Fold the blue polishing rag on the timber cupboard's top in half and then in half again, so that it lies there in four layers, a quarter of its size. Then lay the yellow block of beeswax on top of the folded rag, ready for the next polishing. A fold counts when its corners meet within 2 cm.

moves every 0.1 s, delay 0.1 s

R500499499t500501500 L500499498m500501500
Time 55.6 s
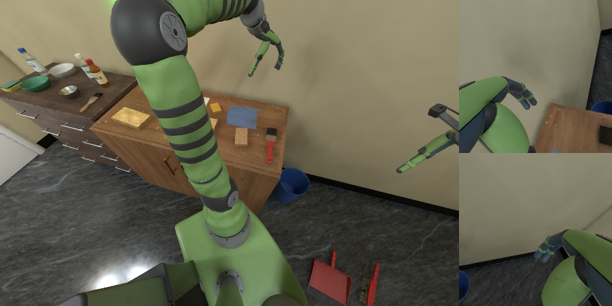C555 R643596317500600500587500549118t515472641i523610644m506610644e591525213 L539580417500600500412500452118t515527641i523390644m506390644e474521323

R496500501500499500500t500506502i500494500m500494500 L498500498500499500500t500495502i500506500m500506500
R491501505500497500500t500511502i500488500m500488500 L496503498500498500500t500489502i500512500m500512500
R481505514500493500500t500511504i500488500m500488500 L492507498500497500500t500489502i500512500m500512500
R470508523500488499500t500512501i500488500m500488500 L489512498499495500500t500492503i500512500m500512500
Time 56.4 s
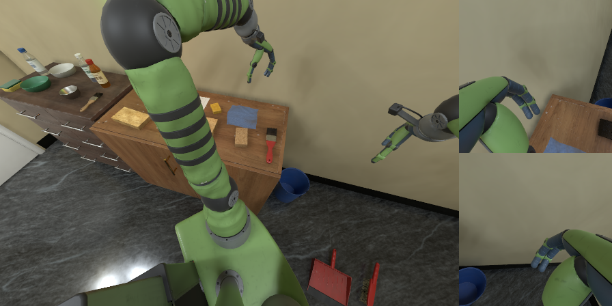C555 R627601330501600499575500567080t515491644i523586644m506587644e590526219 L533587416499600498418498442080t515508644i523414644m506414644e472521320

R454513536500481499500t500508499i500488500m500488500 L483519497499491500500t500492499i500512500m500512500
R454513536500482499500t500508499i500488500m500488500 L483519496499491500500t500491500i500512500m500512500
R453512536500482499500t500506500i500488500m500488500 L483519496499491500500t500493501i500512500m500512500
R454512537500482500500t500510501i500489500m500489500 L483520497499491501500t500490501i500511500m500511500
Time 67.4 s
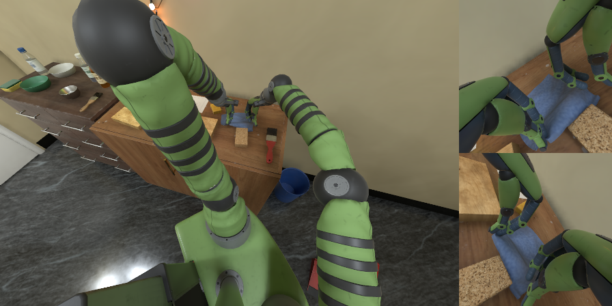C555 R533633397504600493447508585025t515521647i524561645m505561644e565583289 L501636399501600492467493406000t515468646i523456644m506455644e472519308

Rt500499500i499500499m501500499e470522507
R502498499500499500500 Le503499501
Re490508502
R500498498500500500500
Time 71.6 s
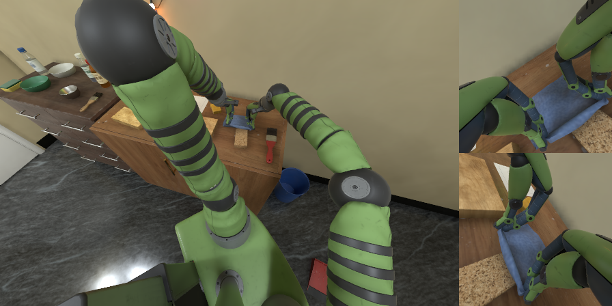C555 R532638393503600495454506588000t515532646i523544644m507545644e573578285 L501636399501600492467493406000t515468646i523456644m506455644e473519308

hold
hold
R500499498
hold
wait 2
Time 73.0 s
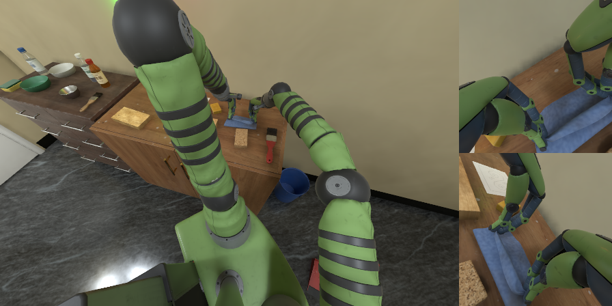C555 R536639406502600507457495590000t515532646i523545644m507545644e569583288 L504639412502600492471493405000t515468646i523456644m506455644e477520320

R504513512507500501500 L502512513503500499500
R503511509505500501500 L501510509503500499500
R502506505 L501506505
L500502502502500500500
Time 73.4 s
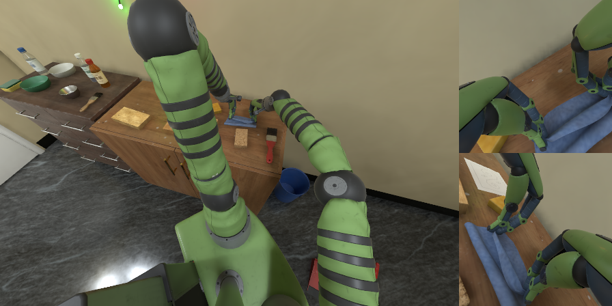C555 R537644412501599514457487589000t515532646i523545644m507545644e570587289 L505644418502600495471496405000t515468646i523456644m506455644e477522328

R499499499501500500500
hold
R500499498
hold
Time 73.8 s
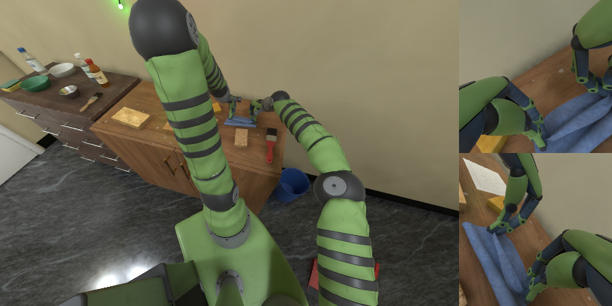C555 R537644412500599515457486589000t515532646i523545644m507545644e571588289 L505644418502600496471497404000t515468646i523456644m506455644e477522329

Lt501489499
Rt501506500i500499498m499501499 Lt500494500i499501498m500499499
Rt500498501i500507500m500508500 Lt500502501i500492500m500492500
Rt500492500i500513500m500513500 Lt500508501i500487500m500488500
Rt500490500i500512500m500512500 Lt500510500i500487500m500489500
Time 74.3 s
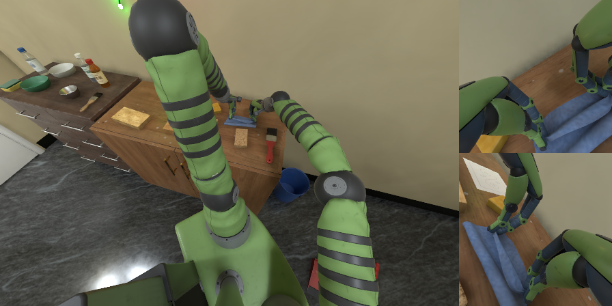C555 R537644412500599515457486589000t515533646i523547643m506547643e571588289 L505644418502600496471497404000t515467646i523453643m507452644e477522329

Ri500507500m500506500 Li500493500
hold
Lt500501500
Rt500499500
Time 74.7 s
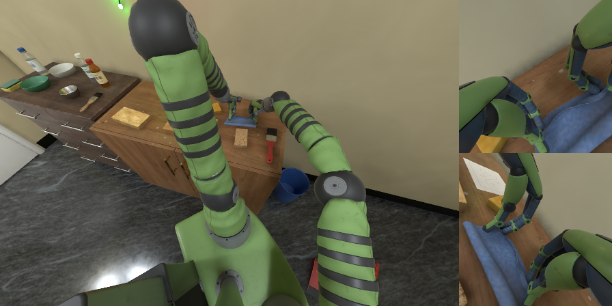C555 R537644412500599515457486589019t515525646i523558643m506558643e571588289 L504644418502600496471497404020t515476646i523441643m507441644e477522329

Lm500501500
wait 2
R499498500501500501500 L499498500501500500500
R498497501502500501500 L498498502503500499500
R498497502503500502500 L497497504504500499500
R498497502 L497497504504500498500
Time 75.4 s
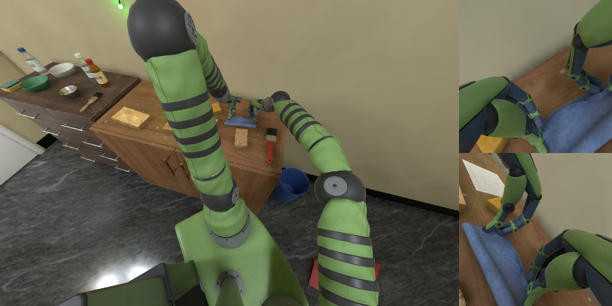C555 R537644413499599517457485589019t515524646i523558643m506558643e571588289 L504644419503600498471499404020t515476647i523441643m507442644e477523329

R498497502503500502500 L497497504504500499500
R499497504504500501500 L498498506504500499500
R501498506505500501500 L498498508503500499500
R503499508506499501500 L499498510503500499500
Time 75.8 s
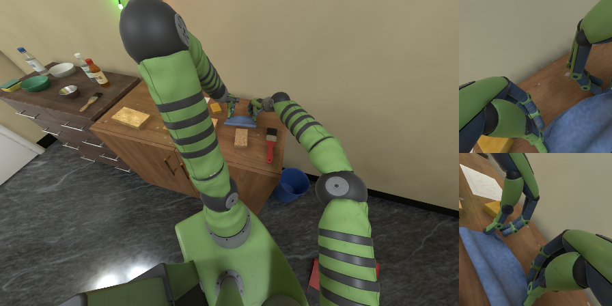C555 R536643415497598521458480588019t515524646i523558643m506558643e572588289 L503644422504600503471504404020t515476647i523441643m507442644e473523329

R503499509506499501500 L499499511
R504498509506500501500 L500498512503500499500
R504497510507500501500 L500497513503500499500
R504497511508500501500 L500496513504500499500
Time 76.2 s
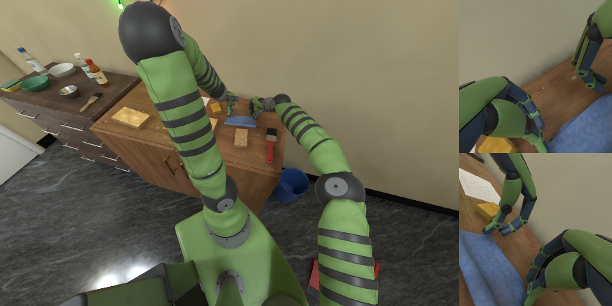C555 R537643419496596528458473586019t515524646i523558643m506558643e573591289 L503644427506600506471507405020t515476647i523441643m507442644e470525332

R504495509507500501500 L499493511
R502491505505500501500 L499489506
R501487501 L499486502
R500485499502500500500 L500485499
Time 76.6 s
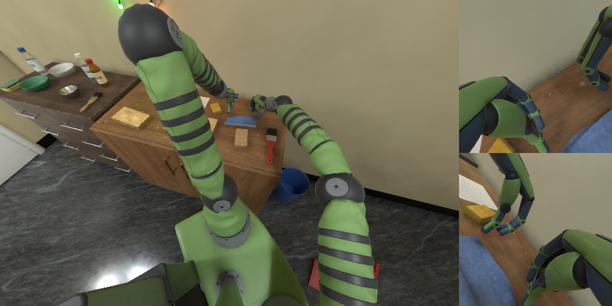C555 R538641423495593535458466584019t515524646i523558643m506558643e574592289 L503641431506599509471510405020t515476647i523441643m507442644e469526334

R500485498 L500485498t500503500i500497500m500497500
R502484495 L500484495500503500500t500506500i500495500m500495500
R505483491500501500500 L500483492500506501500t500505500
R509484487498503500500 L500485492500511501500
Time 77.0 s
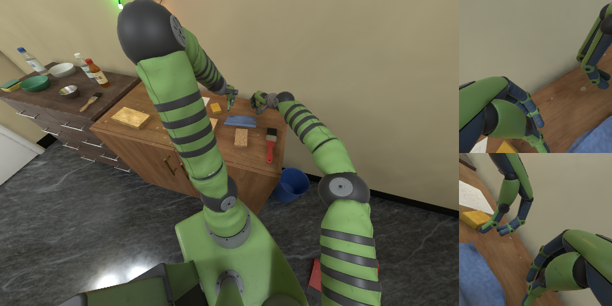C555 R539635422495593536458465584019t515524646i523558643m506558643e574590289 L503636430506599509469510406027t515480647i523438643m507438644e471524330

R511489484496504500500 L500490493500516502500
R513492482495505501500 L500494494499520502500e487505502
R514494480494505501500 L500495494499521503500
R515494479494505500500 L500494493499521503500
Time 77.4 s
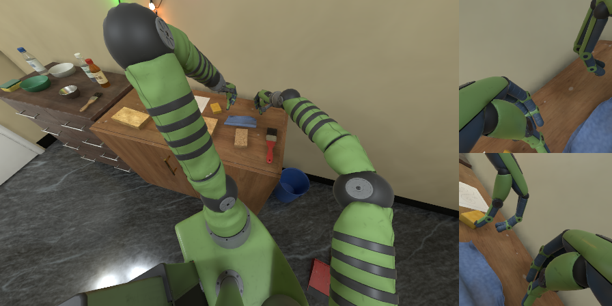C555 R544632417496595532463469587019t515524646i523558643m506558643e578581285 L503633428505600507450508414030t515481647i523437643m507437644e466525328

R514494478494504500500 L500494492499521503500
R515495479494505500500 L499495492499521502500
R516495479494505500500 L499495492499521502500
R515495479494505500500e510486489 L499496492499520502500
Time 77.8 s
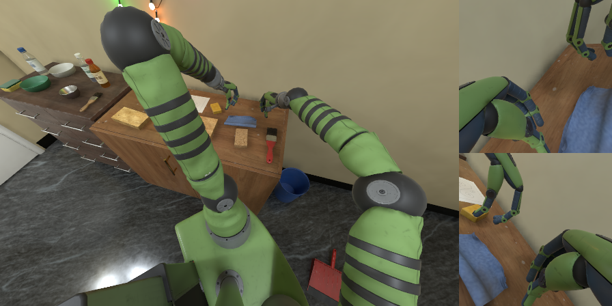C555 R549630409498597525468475592019t515524646i523558643m506558643e582573280 L503632426503600505428505431030t515481647i523437643m507437644e464526329

R515494479494505500500 L500496491499520503500
R514494479494505500500 L500496491498521503500
R515494479494505500500 L500495491498521503500e503502509
R515495479494504500500 L500495491499521503500
